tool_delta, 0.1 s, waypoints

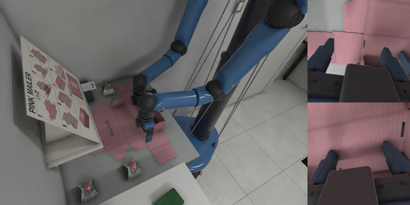R -23 860 707, -1 100 -1, -46 0 89, 94. L 18 786 503, -1 100 3, -39 -3 92, 94. Base. Camera 875, 6 75 66, 100 -8 0

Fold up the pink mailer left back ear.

R495501514500498501500 L519495540498500493500 B500500500
